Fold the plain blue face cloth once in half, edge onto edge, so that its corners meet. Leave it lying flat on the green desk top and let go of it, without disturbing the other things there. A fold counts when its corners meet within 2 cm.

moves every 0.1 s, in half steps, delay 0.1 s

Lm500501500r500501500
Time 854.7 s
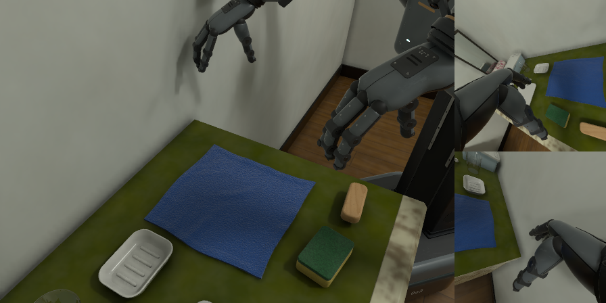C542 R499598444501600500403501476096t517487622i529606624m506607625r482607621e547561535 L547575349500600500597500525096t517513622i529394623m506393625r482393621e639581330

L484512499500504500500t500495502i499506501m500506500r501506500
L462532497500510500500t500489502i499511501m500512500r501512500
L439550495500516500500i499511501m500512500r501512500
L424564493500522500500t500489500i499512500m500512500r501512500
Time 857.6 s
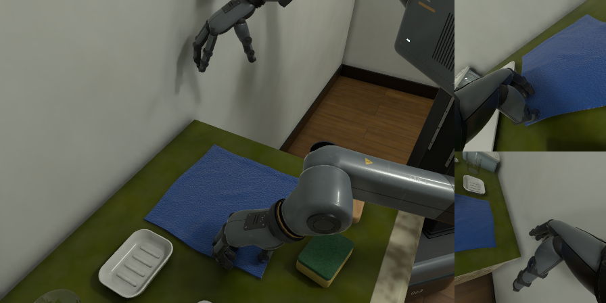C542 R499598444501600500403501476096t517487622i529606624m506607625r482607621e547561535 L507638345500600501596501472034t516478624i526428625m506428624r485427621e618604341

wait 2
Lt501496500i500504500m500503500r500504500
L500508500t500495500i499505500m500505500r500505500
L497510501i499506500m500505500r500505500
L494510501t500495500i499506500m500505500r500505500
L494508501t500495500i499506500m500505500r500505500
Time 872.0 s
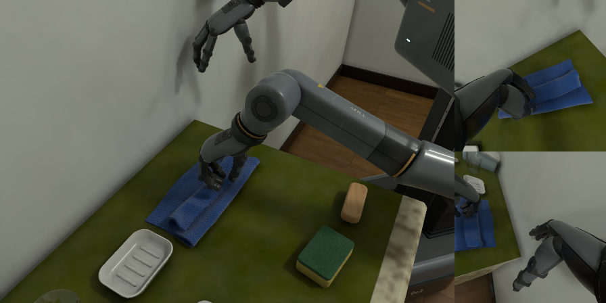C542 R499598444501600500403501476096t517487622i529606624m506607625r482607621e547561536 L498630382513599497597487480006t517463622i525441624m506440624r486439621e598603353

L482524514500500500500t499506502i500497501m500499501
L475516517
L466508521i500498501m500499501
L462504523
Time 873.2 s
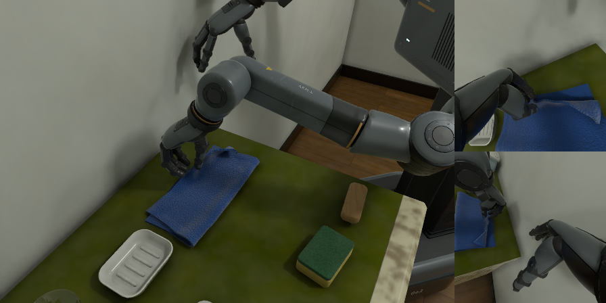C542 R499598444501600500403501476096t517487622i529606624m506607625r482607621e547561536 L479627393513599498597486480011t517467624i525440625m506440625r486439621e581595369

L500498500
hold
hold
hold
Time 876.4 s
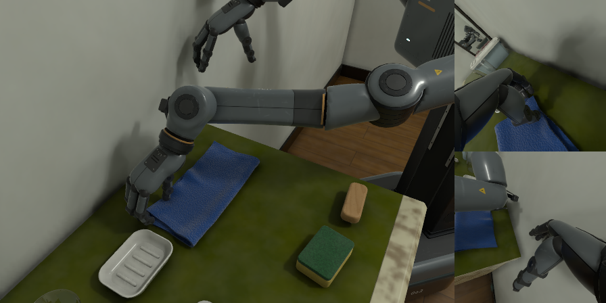C542 R499598444501600500403501476096t517487622i529606624m506607625r482607621e547561536 L461637373500600500574500568040t516482624i526425625m506425625r485425621e571588392

L500500500
hold
Lt500496500i500502500m500503500r500504500
L502500501t500494500i500505500m500505500r501506500
L505502503m500505500
L505502503t500495500i500505500m500506500r501506500
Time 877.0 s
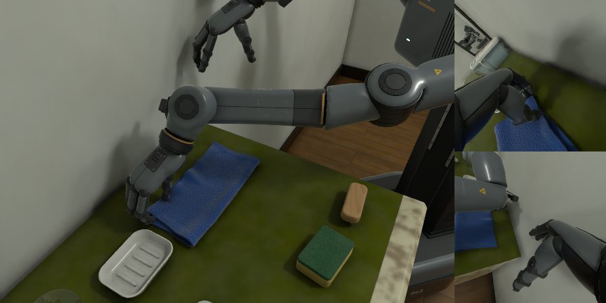C542 R499598444501600500403501476096t517487622i529606624m506607625r482607621e547561536 L461637373500600500574500568036t516479624i526427625m506428625r485428621e571588392

L505500503t500496500i500505500m500506500r501506500
L505500503t500496500i500505500m500506500r501506500
L505500503t500496500i500505500m500506500r501506500
L504500505t500496500i500505500m500506500r501506499
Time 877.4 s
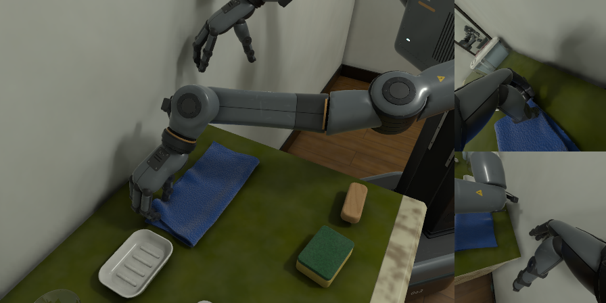C542 R499598444501600500403501476096t517487622i529606624m506607625r482607621e547561536 L462638374500600500574500568024t517474624i525433625m506435625r486436621e572590389

L504500505t500495500i500505500m500506500r501506499
L505500503t500495500i500505500m500506500r501506500
L505502503t500495500i500505500m500506500
L505502503t500495500i500505500m500506500r500505500
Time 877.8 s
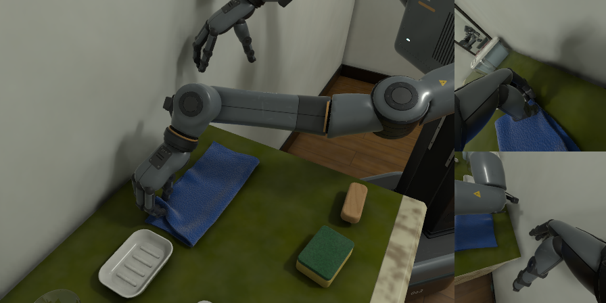C542 R499598444501600500403501476096t517487622i529606624m506607625r482607621e547561536 L463637375500600500574500568012t516469624i525439625m506442625r487443621e573592387

L504500505t500495500i500505500m500506500r501506500
L504500505t500495500i499505500m500506499r501506500
L505500503t500494500i499506500m500507499r500505500
L503500502t500493499i499506499
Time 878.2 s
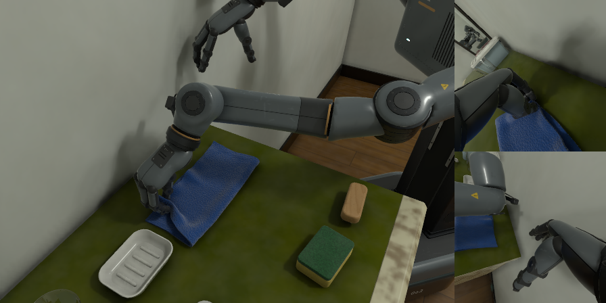C542 R499598444501600500403501476096t517487622i529606624m506607625r482607621e547561536 L464638375500600500574500568003t516465624i524444625m506447626r487449621e574593386

Lt501497499i499507498m500503498
Lt502480493i499511496m500509495
Lt505465485i499518492m500513493
Lt507455476i498524487m500517491
hold
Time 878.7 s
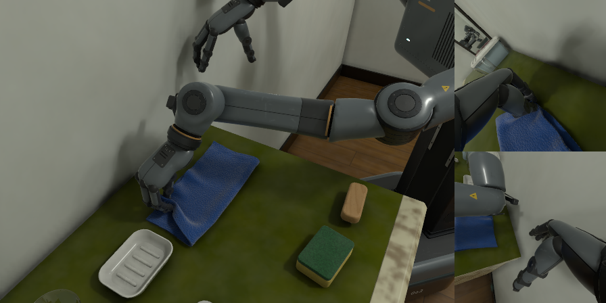C542 R499598444501600500403501476096t517487622i529606624m506607625r482607621e547561536 L465638376500600500574500568000t516464624i524448625m506448626r487452621e574593385

hold
hold
L501486498500498500500
L500472496500494500500
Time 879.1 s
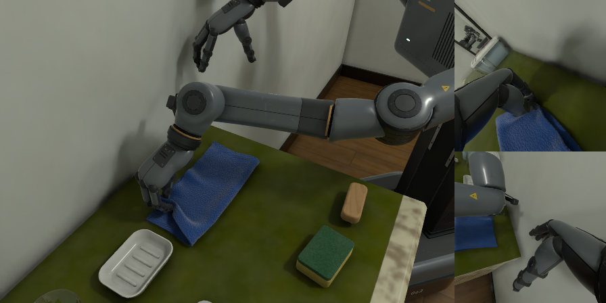C542 R499598444501600500403501476096t517487622i529606624m506607625r482607621e547561536 L465637376500600500574500568000t516462624i524449625m506448626r487452621e574593385

L500470493500494500500
L501476491500496500500
L502484489500496500500
L502492489500494500500
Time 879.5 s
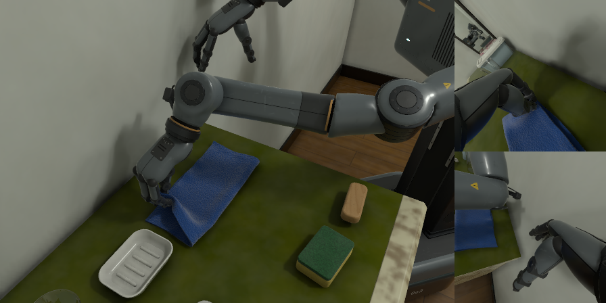C542 R499598444501600500403501476096t517487622i529606624m506607625r482607621e547561536 L465632374500600500571500570000t515462624i524448625m506448626r487452621e573591385

L501504491500494500500
L501512491500494500500
L503522492
L500528496500496500500
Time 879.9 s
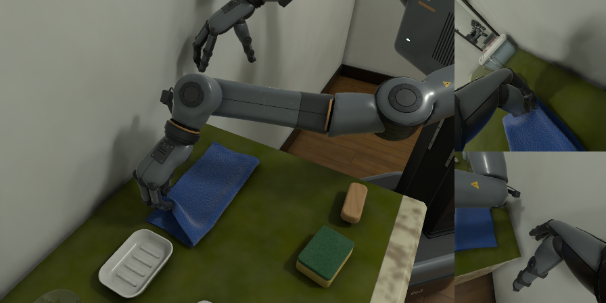C542 R499598444501600500403501476096t517487622i529606624m506607625r482607621e547561536 L465633372500600500568500574000t515461624i524448625m506447627r487452621e573591385

L501518498
L500504500
hold
hold
hold
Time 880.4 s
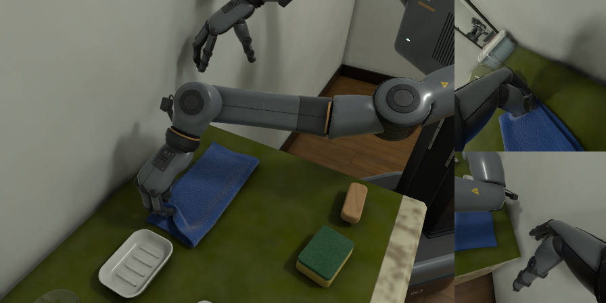C542 R499598444501600500403501476096t517487622i529606624m506607625r482607621e547561536 L465636372500600500567500574000t515461624i524449625m506447627r487452621e573592386

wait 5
Li498523488
hold
hold
Lt507465481i499518490m500513492r500498500
L500498500t504485493i500502497m500499497r499489501
L500494500t503509499i501486500m500488498r499484500
L500492500t502516500i502481500m500484498r498483500
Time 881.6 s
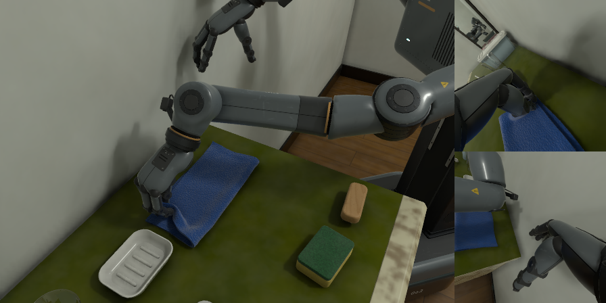C542 R499598444501600500403501476096t517487622i529606624m506607625r482607621e547561536 L465636372500600500567500574000t514461623i524448624m506446626r487449621e573591386

L502486501t503519501i502481500m500484499r499490499
L502480501t501513501i501489500m500491500r499491500
L506472506t500504500i500497500m500497500e502492482
L511464512i500501500m500501500
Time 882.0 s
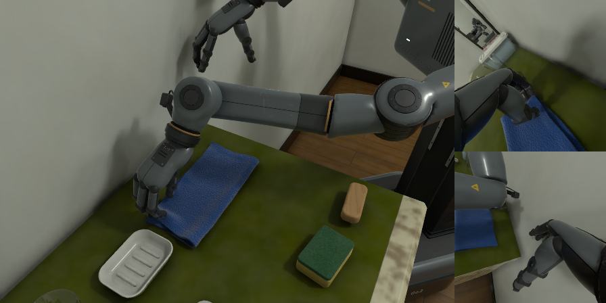C542 R499598444501600500403501476096t517487622i529606624m506607625r482607621e547561536 L465633372500600500567500574033t517478623i526428624m506429624r486433621e573591385

L512470510r500499500
hold
L502498501
hold
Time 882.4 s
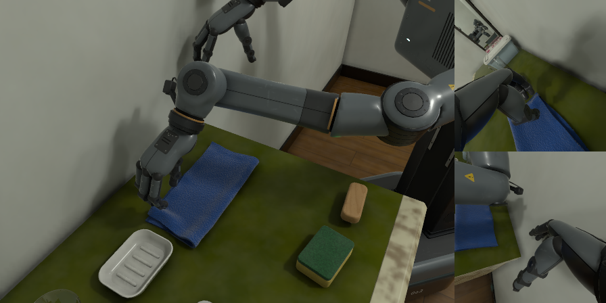C542 R499598444501600500403501476096t517487622i529606624m506607625r482607621e547561536 L467628374500600500567500574032t517478623i526429624m506429624r485429621e574590381

Lt500501500i500499500m500498500r500498500
L507480500500504500500t500507500i501493500m500492500r499492500
L519452500500512500500t500513500i501488500m500487500r499487500
L537434490500520500500t500517500i502484500m500483500r499486500
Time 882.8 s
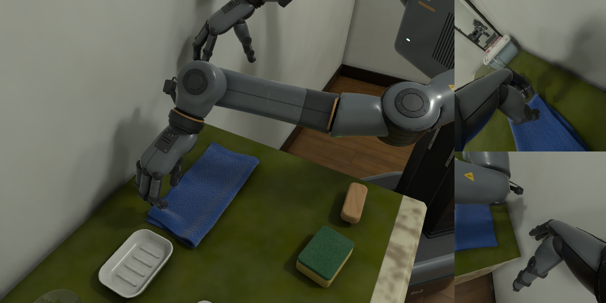C542 R499598444501600500403501476096t517487622i529606624m506607625r482607621e547561536 L468626374500600500568500574036t517479623i526427624m506427624r485427621e574591380

L556430479500528500500t500518500i502483500m500482500r498483500
L570436464501532498500t500518500i501485501m500482500r498482500
L579446450501532498500t500518498i501486500m500482500r498482500
L578460440501530498500t500513498i501490500r499490500e568508418
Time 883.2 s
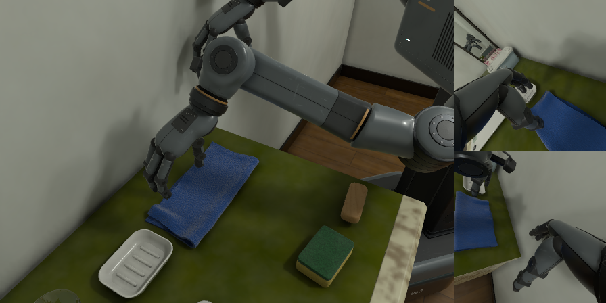C542 R499598444501600500403501476096t517487622i529606624m506607625r482607621e547561536 L478612370499600500581501559078t517500624i528406625m506405625r483406622e583593365

L574470435501530498500i501492499m500493500r499493499
L561480441501526498500
L546488453501518498500
L527494472501510498500r500499500
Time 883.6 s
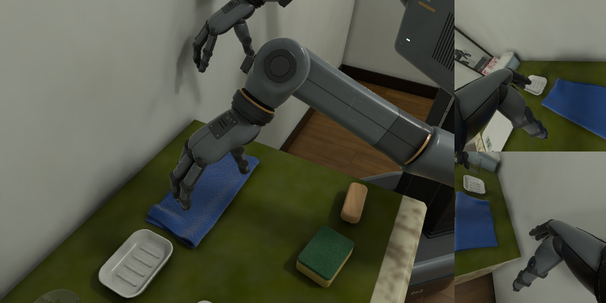C542 R499598444501600500403501476096t517487622i529606624m506607625r482607621e547561536 L494605358499600500591501541096t517513622i529395624m506393625r482394621e597595349

L509498489
L501500498
R500500500
hold
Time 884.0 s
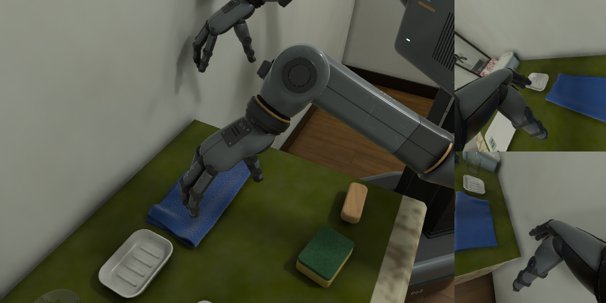C542 R499598444501600500403501476096t517487622i529606624m506607625r482607621e547561536 L497605354500600500593500536096t517513622i529396624m506393625r482393621e601595347

hold
hold
hold
hold
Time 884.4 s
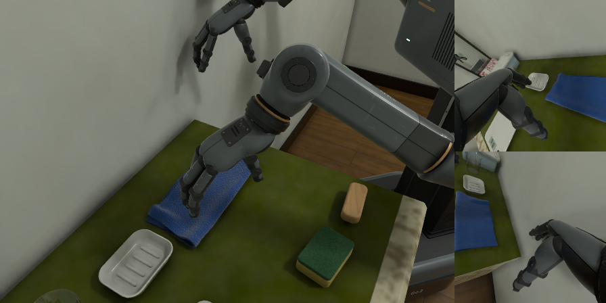C542 R499598444501600500403501476096t517487622i529606624m506607625r482607621e547561536 L497604354500600500593500536096t517513622i529396624m506393625r482393621e601595347

hold
hold
hold
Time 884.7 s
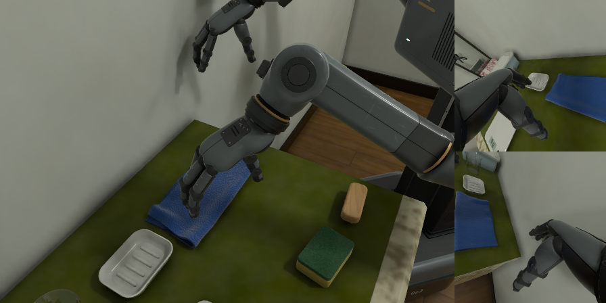C542 R499598444501600500403501476096t517487622i529606624m506607625r482607621e547561536 L497604354500600500593500536096t517513622i529396624m506393625r482393621e601595347

hold
hold
hold
hold
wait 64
done
